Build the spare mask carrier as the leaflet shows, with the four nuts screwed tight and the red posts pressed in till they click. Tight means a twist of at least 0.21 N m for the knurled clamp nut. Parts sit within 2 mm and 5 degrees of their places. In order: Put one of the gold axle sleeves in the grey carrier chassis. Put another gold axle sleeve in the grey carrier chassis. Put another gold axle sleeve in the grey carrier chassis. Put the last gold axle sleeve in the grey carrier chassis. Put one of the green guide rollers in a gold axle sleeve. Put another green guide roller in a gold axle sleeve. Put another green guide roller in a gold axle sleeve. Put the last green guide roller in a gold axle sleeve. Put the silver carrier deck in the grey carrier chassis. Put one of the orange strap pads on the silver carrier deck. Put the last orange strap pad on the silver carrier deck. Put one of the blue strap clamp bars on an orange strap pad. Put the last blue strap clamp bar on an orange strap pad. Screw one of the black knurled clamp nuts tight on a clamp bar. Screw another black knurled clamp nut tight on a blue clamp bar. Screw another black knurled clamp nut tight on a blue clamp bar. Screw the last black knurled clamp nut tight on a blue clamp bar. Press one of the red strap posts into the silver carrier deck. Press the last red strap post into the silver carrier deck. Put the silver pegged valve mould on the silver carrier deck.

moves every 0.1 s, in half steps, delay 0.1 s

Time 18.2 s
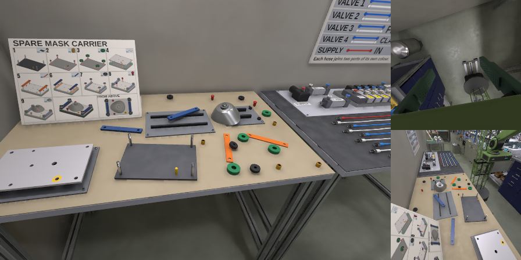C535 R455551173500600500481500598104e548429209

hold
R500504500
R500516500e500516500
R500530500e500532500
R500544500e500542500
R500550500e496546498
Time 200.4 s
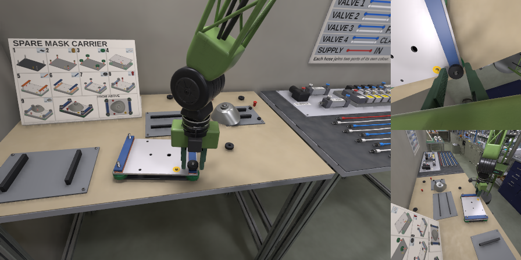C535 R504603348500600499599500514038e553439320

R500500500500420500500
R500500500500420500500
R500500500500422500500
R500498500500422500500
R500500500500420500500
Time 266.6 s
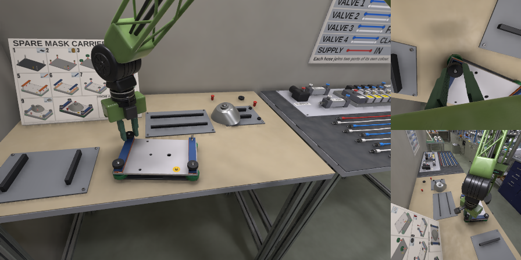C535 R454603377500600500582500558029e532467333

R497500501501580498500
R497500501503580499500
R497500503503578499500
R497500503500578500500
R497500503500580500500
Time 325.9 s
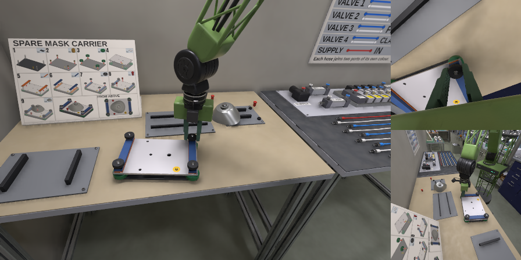C535 R503604378500600499599500483028e558446339

R500498500501584498500
R500498500500584500500
R500498500500582500500
R500498500500580500500
R500498500500574500500
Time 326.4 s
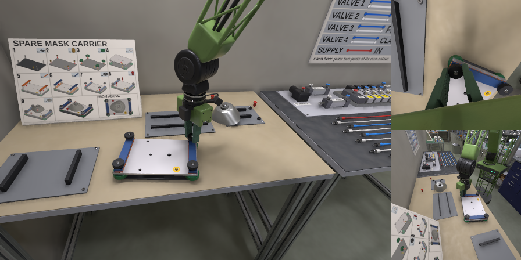C535 R503604378499600499558500418028e558446339

R500498500500554500500
R500498500500532500500
R500498500500516500500
hold
hold
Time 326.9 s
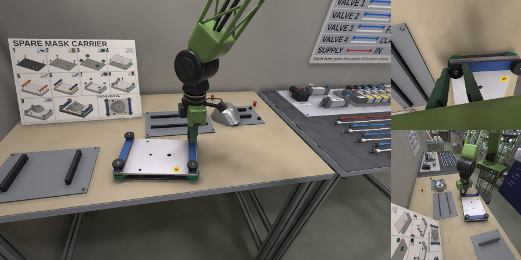C535 R503604379499600500520500402028e558446339

hold
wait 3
R500498500500502500514
R500498500500502500510
R500498500
hold
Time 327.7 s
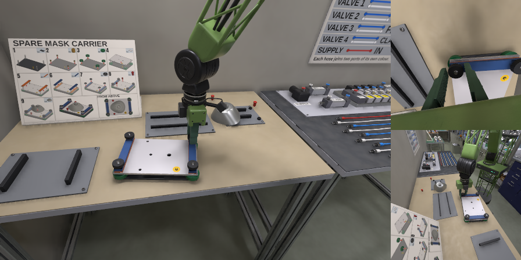C535 R503603379499600500519500402038e558446339

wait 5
R500502500
hold
hold
hold
R500500500500500500462
hold
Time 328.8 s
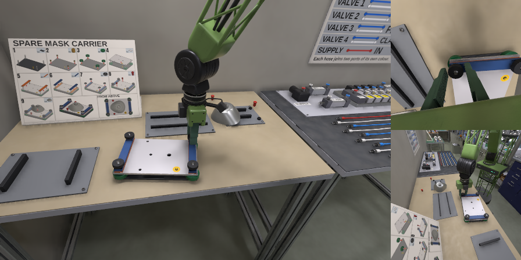C535 R503604379499600500519500402038e558446339

hold
hold
hold
hold
R500500500500508500500
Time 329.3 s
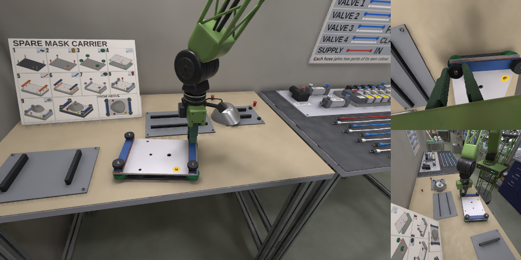C535 R503604379499600500519500402028e558446339

R500500500500528500500
R500500500500540500500
R500500500500528500500
hold
hold
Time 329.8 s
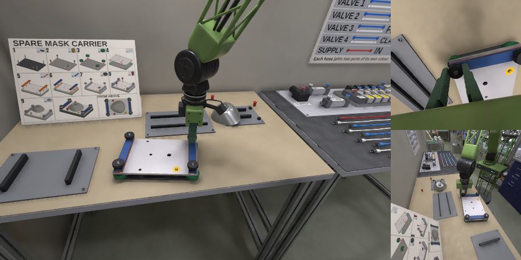C535 R503604379499600500502500400028e558446339

R500500500498506499515
R500500500498504499510
R500500500500504500500
hold
hold
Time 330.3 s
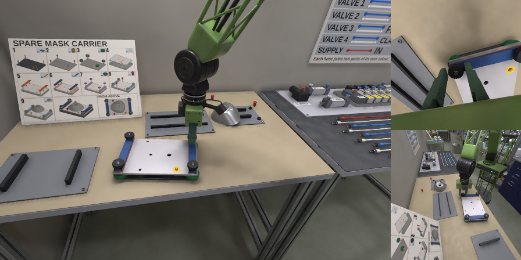C535 R503604379499600499499499400038e558446339

hold
R500476500
R496456505
R476458520
R451482538
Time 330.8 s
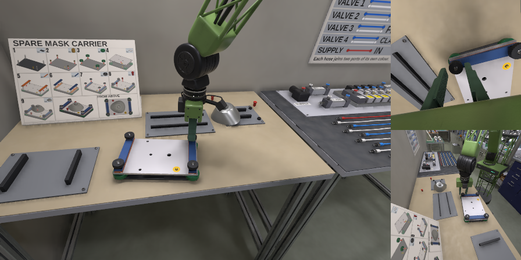C535 R503598379499600500499500400038e560444337

R439510548
R444528546500500500503
R457532536
R471522523
R485510511
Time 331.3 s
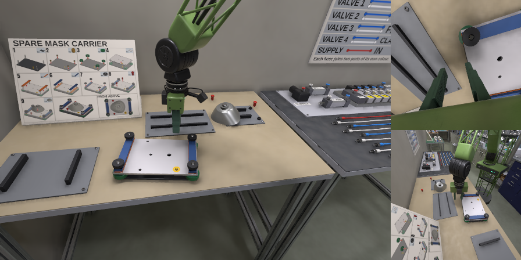C535 R489601390500600499499499400041e553453343

hold
hold
hold
hold
hold
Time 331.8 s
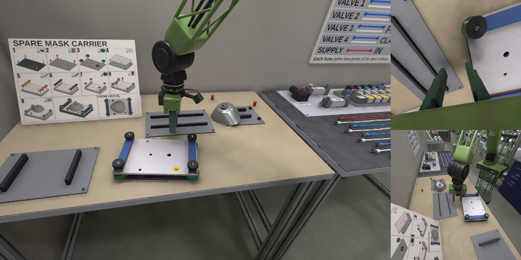C535 R487602391499600499499499400041e551455344

B500500501
B500500511
B500500528
B500500541
B500500543
B500500532
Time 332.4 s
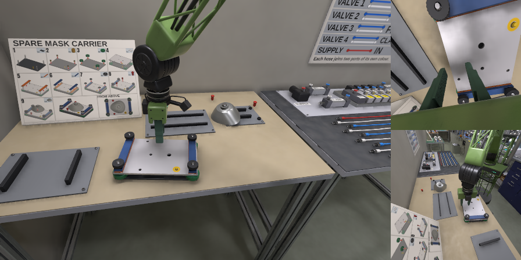C535 R476602374499600499508499400041e545455335

B500500514
hold
hold
hold
hold
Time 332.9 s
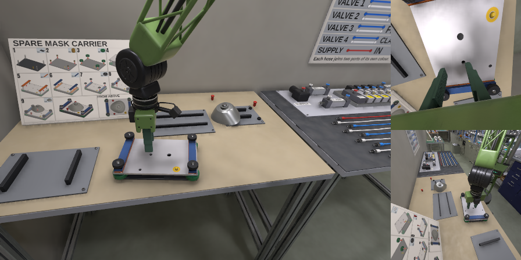C535 R471602367499600499511500401041e541455328

R494484504500498500500
R485468509500492500500
R465470522500472500500
R446484536501452498500
R440496540501446498500
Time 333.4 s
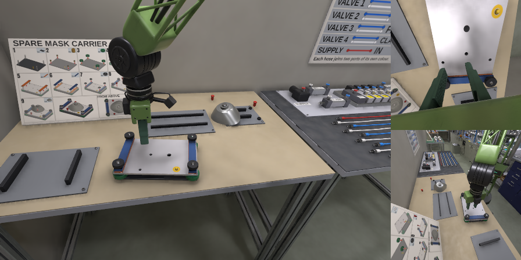C535 R466597370500600499526500403041e541455328

R447496534500452500500
R459498526500466500500
R473500519502478501500
R485500509501488503500
hold
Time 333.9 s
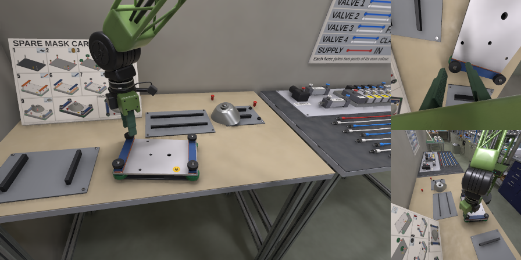C535 R454596378501600500557500418041e535463332

R500500500500500500500
hold
hold
hold
R498504499
R496508498
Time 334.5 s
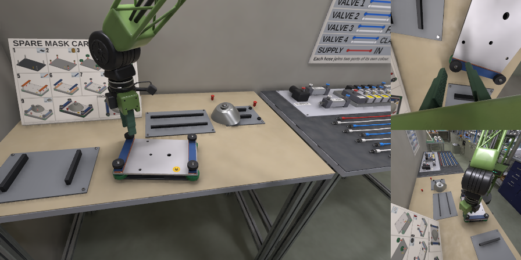C535 R454596378500600500557500418041e535464332

R496514498
R499518497
R498528499
R498534499
R500524500
